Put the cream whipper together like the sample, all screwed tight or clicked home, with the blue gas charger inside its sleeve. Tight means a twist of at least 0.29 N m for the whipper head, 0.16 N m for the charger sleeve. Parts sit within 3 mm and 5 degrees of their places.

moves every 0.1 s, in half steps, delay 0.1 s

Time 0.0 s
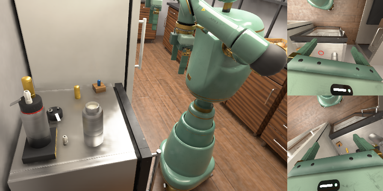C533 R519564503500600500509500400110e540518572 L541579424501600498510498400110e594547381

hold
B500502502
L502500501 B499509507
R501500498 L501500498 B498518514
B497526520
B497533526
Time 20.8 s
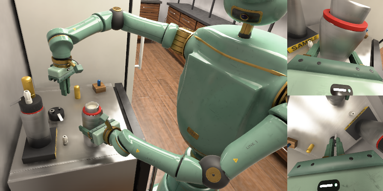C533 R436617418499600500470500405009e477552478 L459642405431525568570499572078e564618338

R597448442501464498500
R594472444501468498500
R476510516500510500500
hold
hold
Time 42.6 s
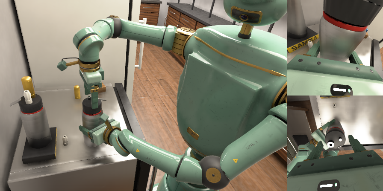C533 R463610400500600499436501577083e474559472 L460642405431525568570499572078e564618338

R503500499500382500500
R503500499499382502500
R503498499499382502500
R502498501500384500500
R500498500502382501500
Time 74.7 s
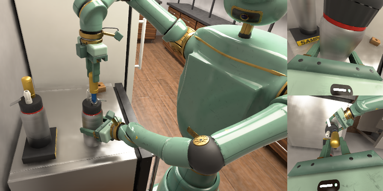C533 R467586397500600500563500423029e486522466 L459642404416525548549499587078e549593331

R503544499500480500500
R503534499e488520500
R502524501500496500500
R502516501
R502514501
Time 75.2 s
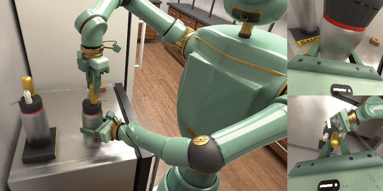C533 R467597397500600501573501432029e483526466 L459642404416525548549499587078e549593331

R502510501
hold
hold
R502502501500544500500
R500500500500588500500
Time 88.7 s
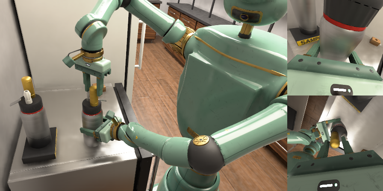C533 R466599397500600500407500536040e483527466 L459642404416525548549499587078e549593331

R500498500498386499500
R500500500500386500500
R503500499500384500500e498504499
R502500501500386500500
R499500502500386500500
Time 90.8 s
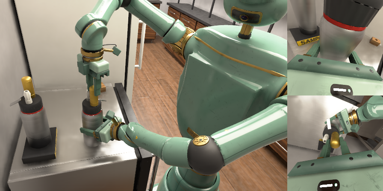C533 R467599398500600500573500432029e483527466 L459642404416525548549499587078e548593331

R500500500500584500500
R499498502500604500500e497502501
R500498500500608500500
R500498500500608500500
R500498500500608500500e501500498
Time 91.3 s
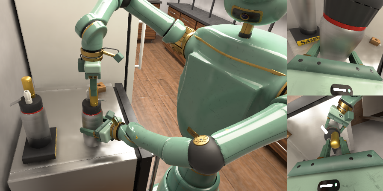C533 R467599397500600500510500401029e482527466 L459642404416525548549499587078e549593331

R500498500500606500500
R499498502500606500500e500502500
R500498500500608500500
R500498500500608500500
R500498500500608500500e500500500
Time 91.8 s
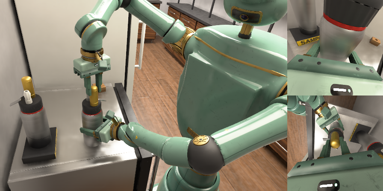C533 R467599397501600500422501438029e483527466 L459642404416525548549499587078e549592331

R499498502500608500500
R501498503500608500500e499502502
R502498501500606500500
R502498501502606501500
R500498500500608500500e499500497
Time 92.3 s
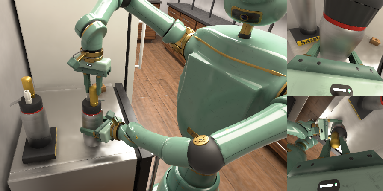C533 R466599397501600499405501532029e483527466 L459642404416525548549499587078e549592331

R500498500500608500500
R501498503500608500500
R502498501500608500500e500500500
R502498501500608500500
R500498500500608500500
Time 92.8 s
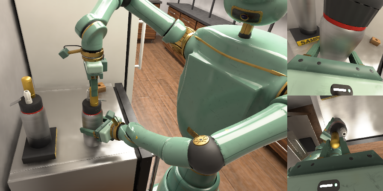C533 R466599398500600499476501597029e483526466 L459642404416525548549499587078e549593331

R500498500500606500500e500502500
R500498500500606500500
R500498500500608500500
R500498500500608500500e500498500
R500498500500606500500
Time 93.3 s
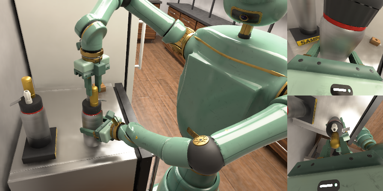C533 R466599398500600500569500572029e483526466 L459642404416525548549499587078e549593331

R500498500500608500500
R500498500500604500500e500500500
R500498500500586500500
R500498500500566500500
R500498500500558500500
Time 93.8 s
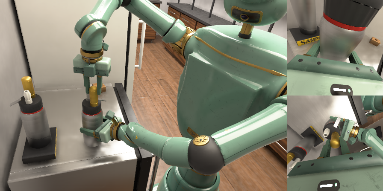C533 R467599398500600500599500488029e483526466 L458642404416525548549499587078e549593331

R502498501500550500500e518466485
R500498500500530500500e522460483
R500498500
hold
hold
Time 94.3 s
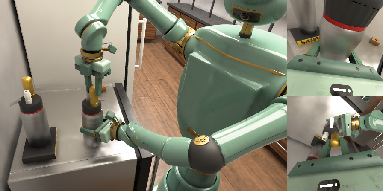C533 R467599398500600500589500454029e486521463 L459642404416525548549499587078e549593331

R500498500502500501514
R500498500502500501512
hold
hold
R502500501500490500500
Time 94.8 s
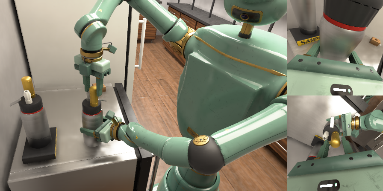C533 R467599398500600501589500454041e486520463 L459642404416525548549499587078e549593331

R502500501500450500500e484530516
R502500501500410500500e479538520
R499500502500392500500
R501498498500388500500
R501500498500388500500e499504502
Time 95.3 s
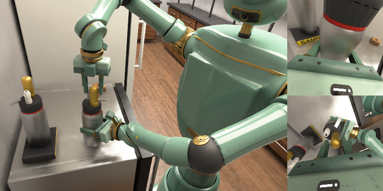C533 R467599398499600500598500519041e484525465 L459642404416525548549499587078e549593331

R500500500500390500500
R501500503500390500500
R502498501500398500500e498504503
R502500501500438500500
hold
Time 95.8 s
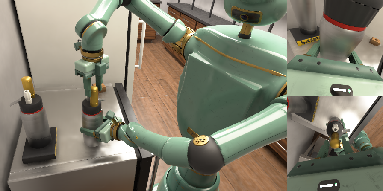C533 R466599398500600500546500589041e483526466 L459642404416525548549499587078e549593331

hold
R500498500500500500460
hold
hold
hold
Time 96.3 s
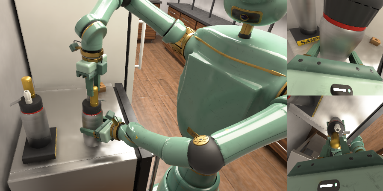C533 R466599398500600500537500593029e483526466 L459642404416525548549499587078e549593331

hold
R500500500500520500500
R500500500500552500500
R502500501500572500500
R502500501500576500500
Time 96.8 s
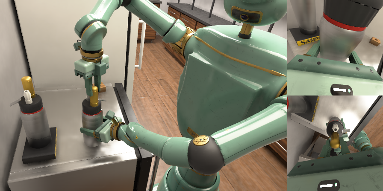C533 R466599398500600500565500576029e483525465 L459642404416525548549499587078e549593331

R500500500500570500500e499502502
R500500500500560500500
R501500498500552500500
R501498498500550500500
R500498500500542500500
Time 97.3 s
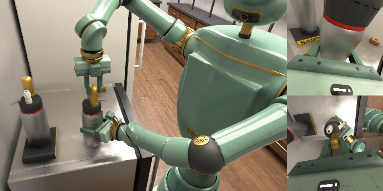C533 R467599398500600500593500536029e483525465 L459642404416525548549499587078e549593331

R500498500500530500500
R500498500500520500500
R500498500500518500500e496506502
R500498500500518500500
R500498500500518500500
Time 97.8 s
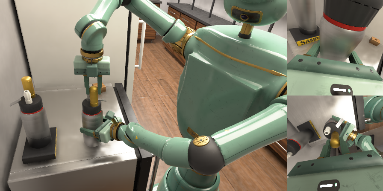C533 R467599398500600500599500513028e483525465 L459642404416525548550499587078e549593331

R500500500500514500500
hold
R499498502500504500500
hold
R502500501
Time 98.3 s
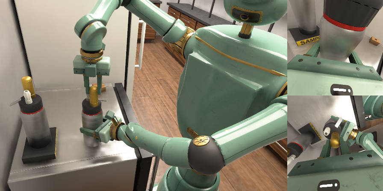C533 R467599398500600500600500506028e483525465 L459642404416525548550499587078e549593331

hold
hold
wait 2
R500498500500502500522 L500500500500498500532
hold
hold
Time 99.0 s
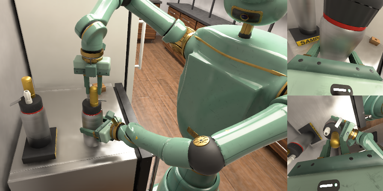C533 R467599398500600500600500506028e483525465 L459642404416525548550499587087e549593331

R502500501
R502494501
R502468501
R504440500 L507496497
R514420508 L533488484
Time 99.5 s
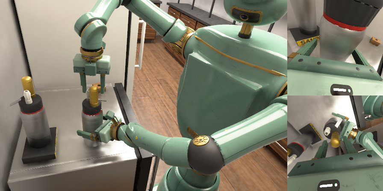C533 R467597398500600500600500505050e484524466 L458642404416525548549499587110e549593331

R528418519 L559480472
R554442534e526478546 L574476465
R572474547 L581476462
R575504554 L582476460e531472432
R569522548 L575476461
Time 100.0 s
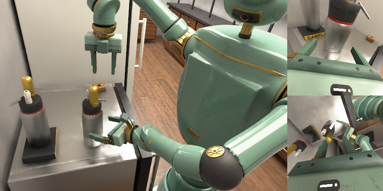C533 R477581405499600500600501505050e491517475 L473638396416525547549499587110e553587317

R555528537 L561478469
R540522523 L544484477
R521512512 L523492488
hold
R502500501500500500500
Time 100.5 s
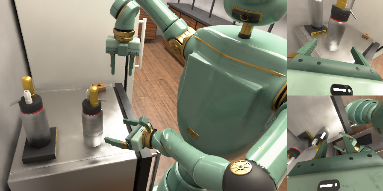C533 R490586413499600500600501505050e493519484 L487633389416525548549499587110e560583305

hold
hold
hold
hold
hold
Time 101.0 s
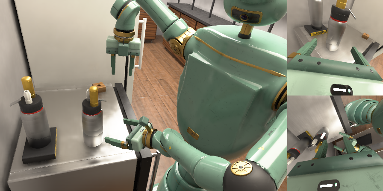C533 R490586413499600500600501505050e493519484 L487633389416525548549499587110e560583305

hold
hold
hold
hold
hold
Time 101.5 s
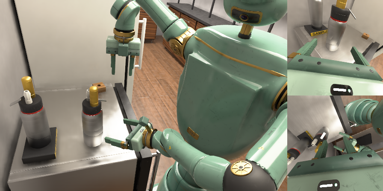C533 R490586413499600500600501505050e493519484 L487633389416525548549499587110e560583305

done
